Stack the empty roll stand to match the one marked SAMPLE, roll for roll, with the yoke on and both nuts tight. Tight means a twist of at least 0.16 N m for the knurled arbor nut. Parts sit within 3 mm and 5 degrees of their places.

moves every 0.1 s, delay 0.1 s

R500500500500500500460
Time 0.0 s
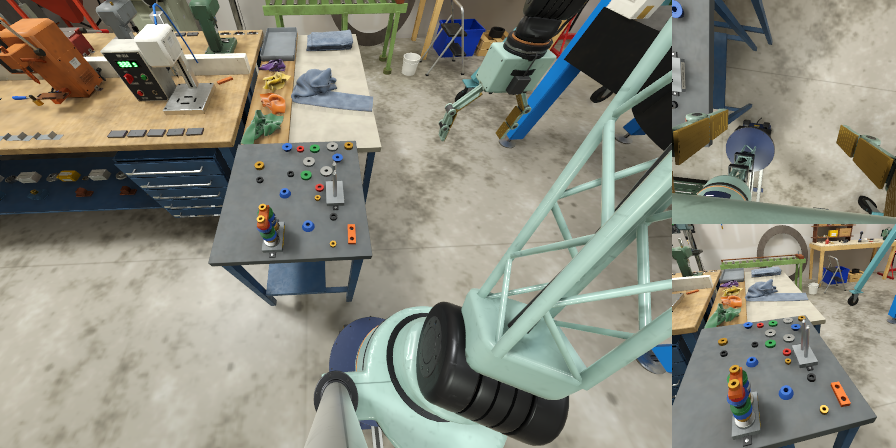C559 R610621404500600500600500505176e580456323

R495502501500500500460
R488506504500500500460
R479511507500500500460
R470514510500500500460
R462517513500500500460
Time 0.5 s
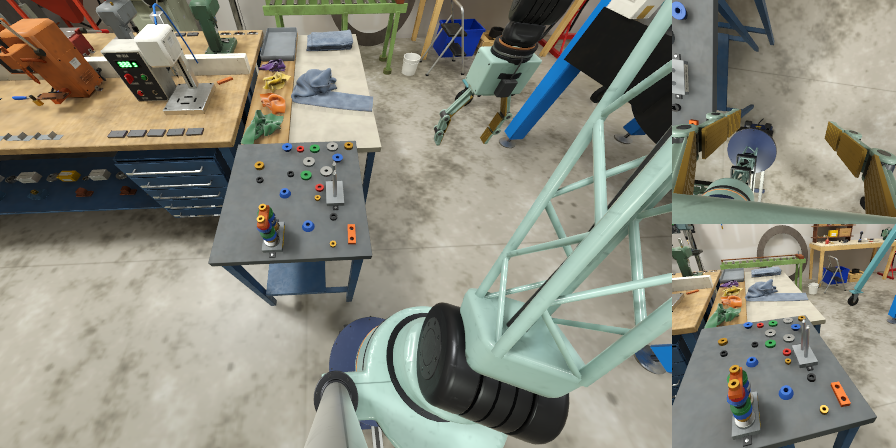C559 R603625406500600500600500505138e578457326

R456520514500500500460
R454523515501500501460
R453522515501500501460
R453522515501500501473
R453523516
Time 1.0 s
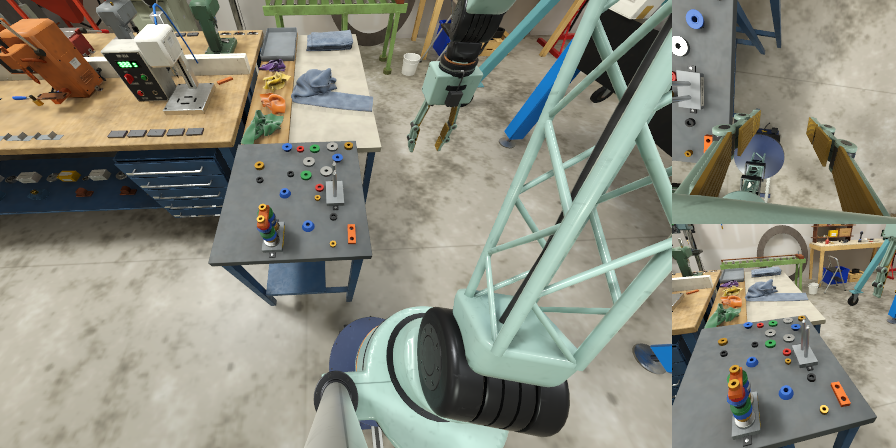C559 R578636415502600499600498504077e567462338

R454523515
R453522516
R452522516
R453522515
R453522514
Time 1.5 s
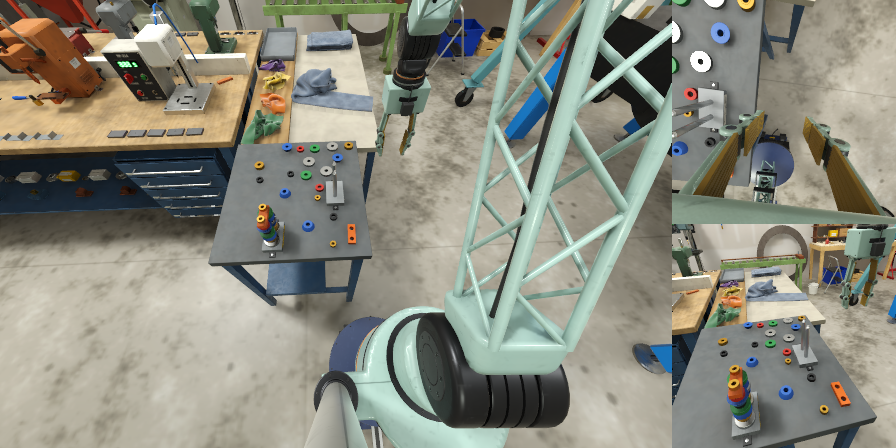C559 R550650424502600499600498504072e550472353

R453522515
R453523515
R453523515
R452522515
R452523515
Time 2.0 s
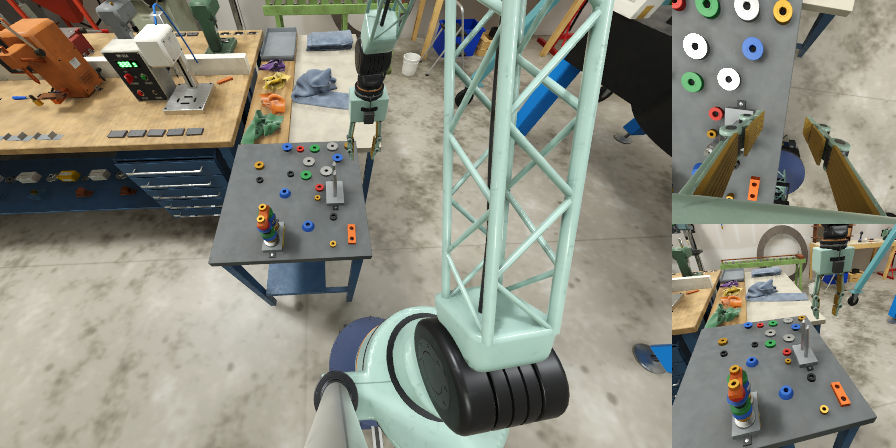C559 R526661432502600499600498504072e537481362

R453524515
R453523516
R456523516
R461523514
R468522511
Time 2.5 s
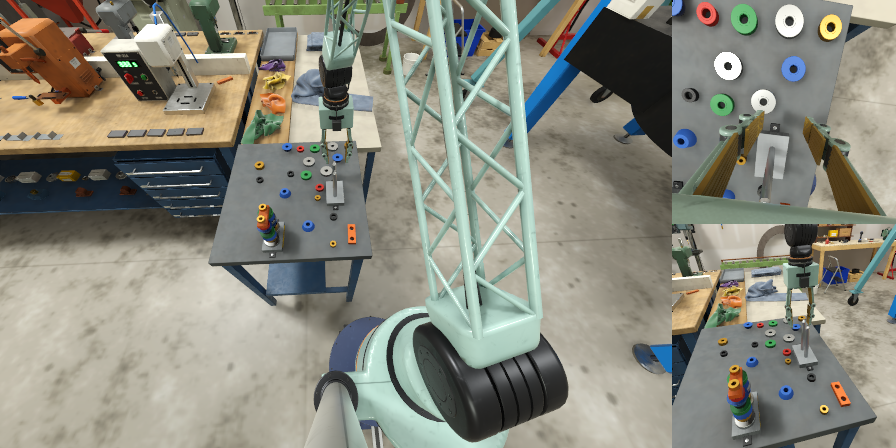C559 R501674440502600499600498504072e520494371

R475520508
R484516506
R492512503
R498507502
R500503501
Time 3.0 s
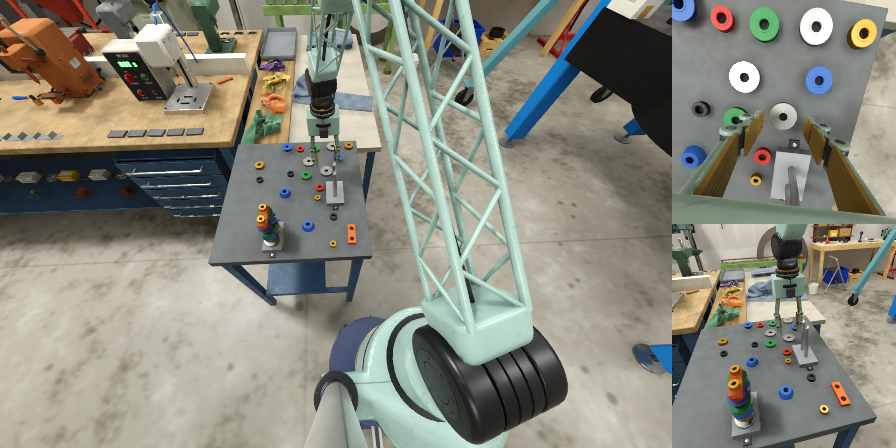C559 R491684443501600499600499504072e512504376

hold
hold
R500501500
R500508500
R499515499
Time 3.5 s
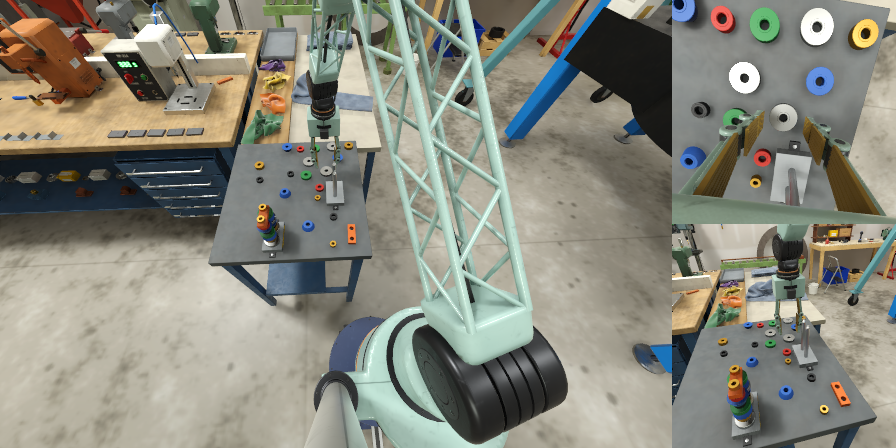C559 R491685444500600500600500504072e512505378

R499518500
R500517500
R500513500
R500508500
R500504500
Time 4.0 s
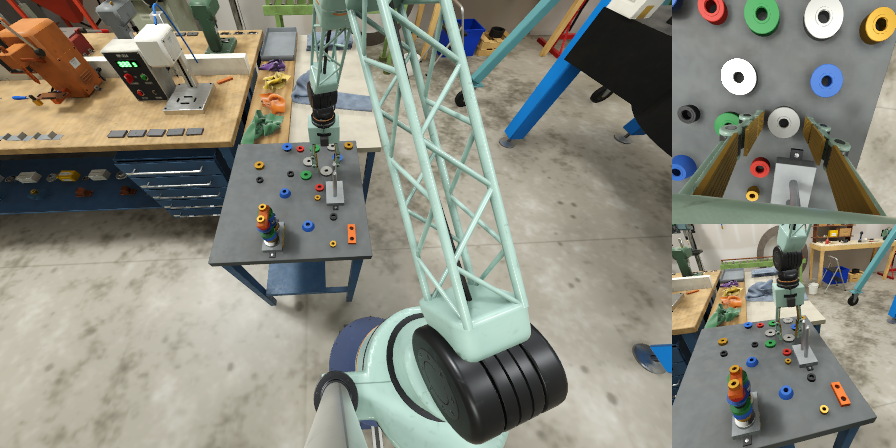C559 R491693443500600500600500504072e511510380

R500502500
hold
R500500500500500500476
hold
hold
hold
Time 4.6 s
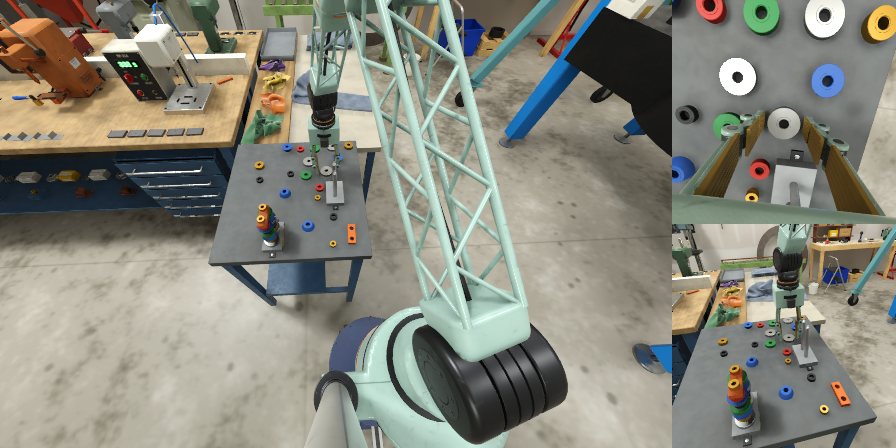C559 R491694444500600500600500504058e511511381

hold
hold
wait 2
R500491500
R500481500
R500468499
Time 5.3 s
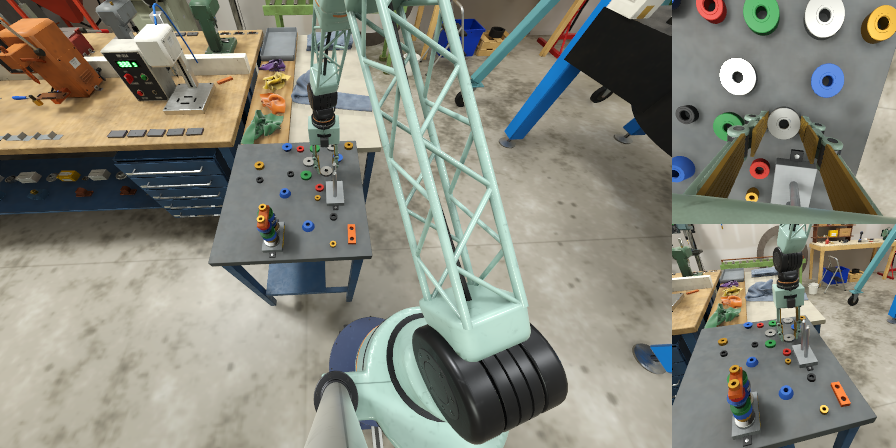C559 R491693443500600500600500504057e511510380

R500460499
R501452496
R502448492
R504447486
R506448480
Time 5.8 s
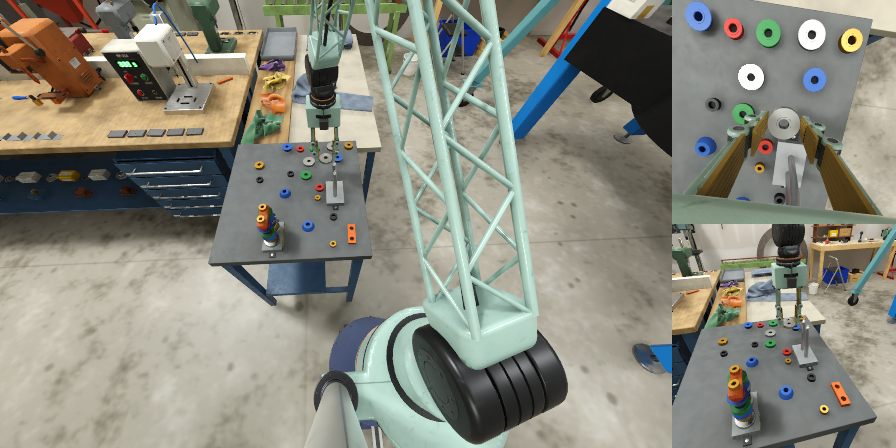C559 R491667441500600501600500504057e516490366

R507452473
R508458467
R511467460
R513476455
R513489456
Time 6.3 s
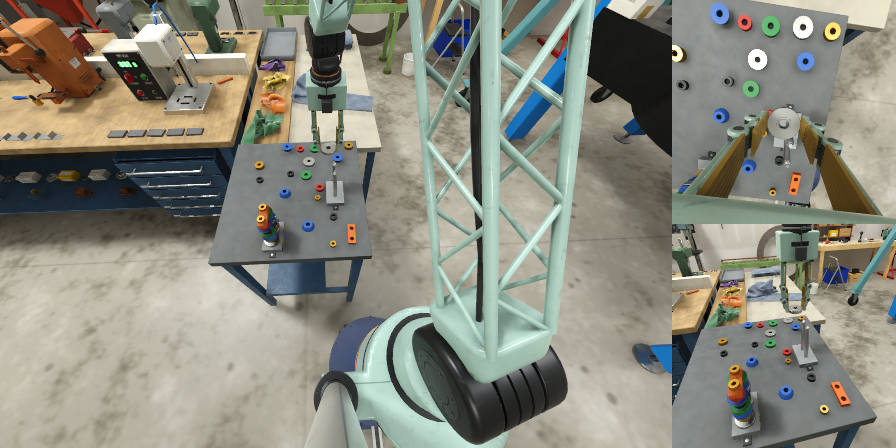C559 R496646426500600502600500504057e520473349

R511501460
R508509469
R506510476
R503510485
R501508493
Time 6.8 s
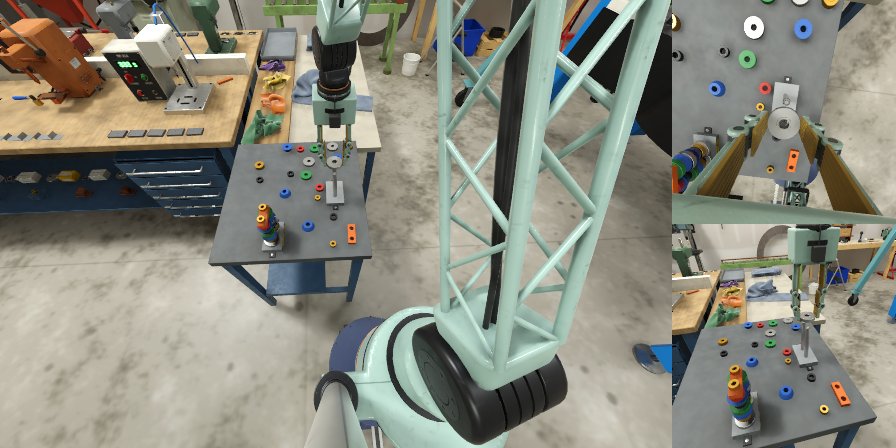C559 R501647405500600501600500504057e523466340

R500505498
hold
hold
hold
R500502499
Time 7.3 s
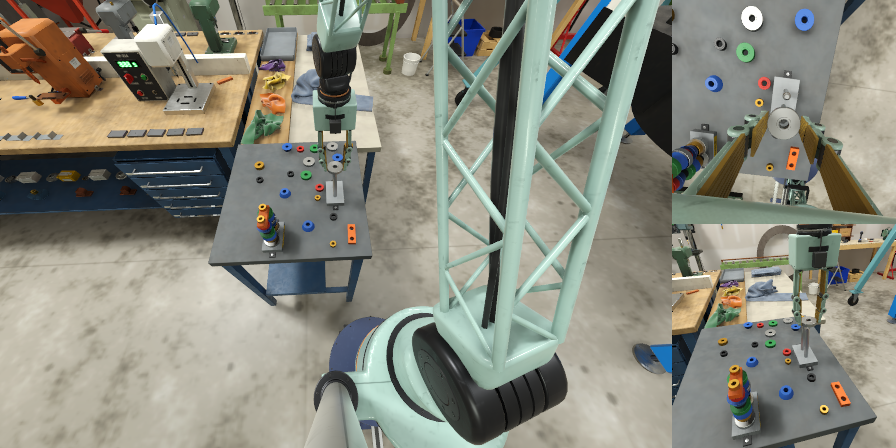C559 R501648404500600500600500504057e522467341

R500505499
R500507500
R500508500
R500508500
R500509500
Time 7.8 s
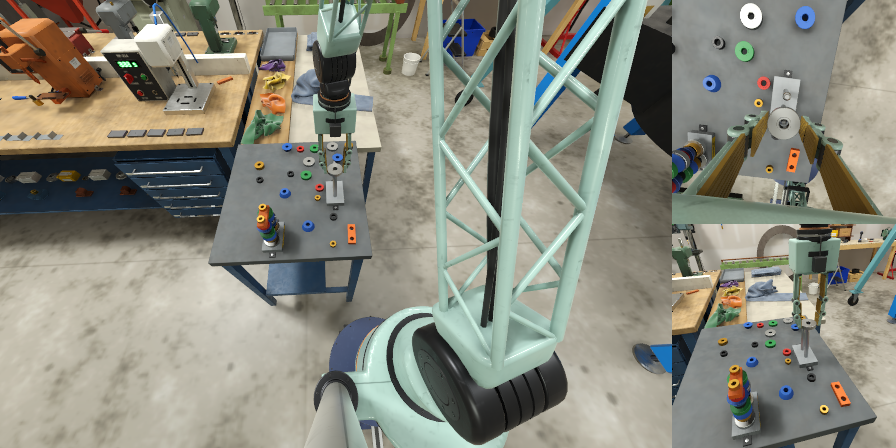C559 R501652404500600500600500504057e522468343

R500511500
R500514500
R500520500
R500525501
R500531501
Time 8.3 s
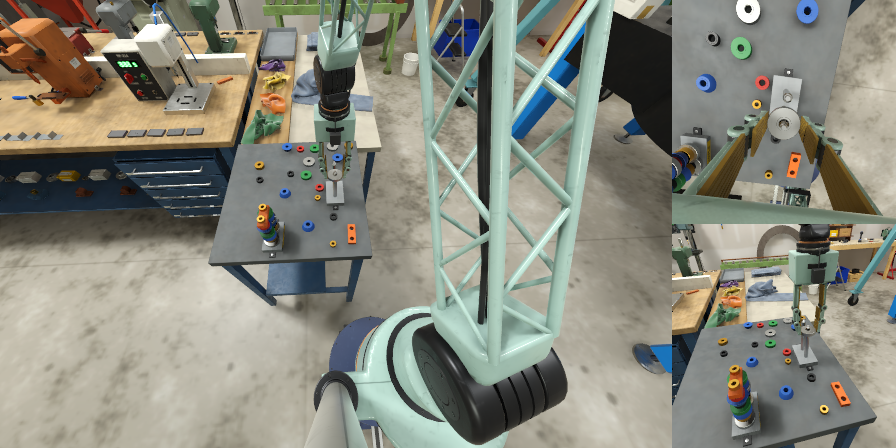C559 R501660404500600500600500504057e520473348

R500533501
R500535501501500501500
R500534501
R500531501
R500525501
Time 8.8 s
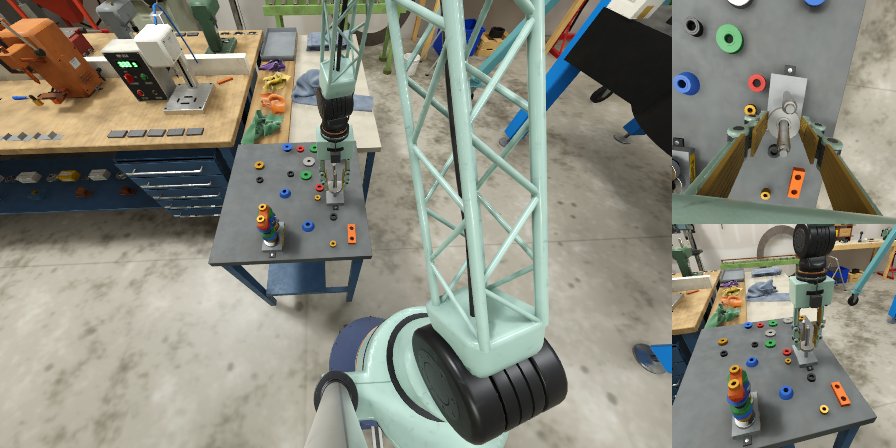C559 R501680404500600500600500504057e515487363

R500519501
R499513501
R500507500
R499503500499500499515
R500501500499500499510
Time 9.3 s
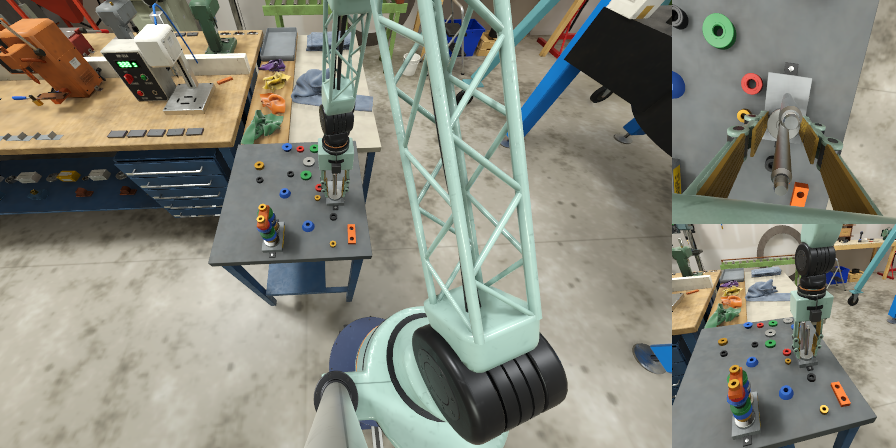C559 R501688404499600501600501504057e514492367

hold
hold
hold
hold
hold
hold
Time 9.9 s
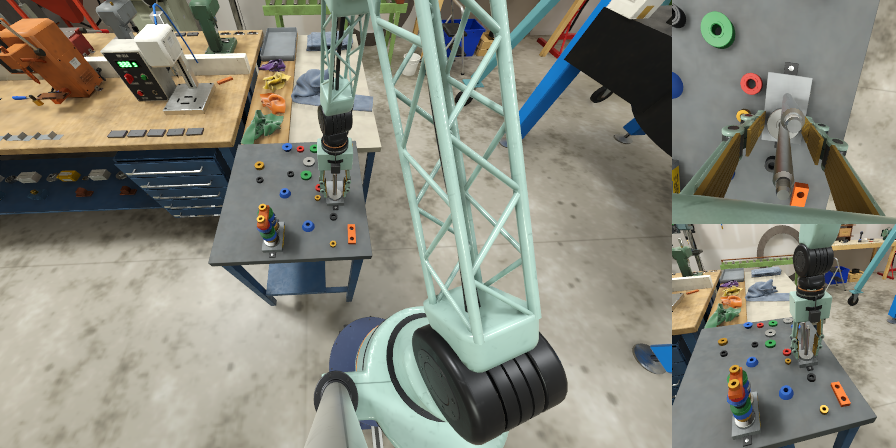C559 R501688404500600501600500504068e514492367

R500492499
R500482499
R501471499
R501464500
R500456500
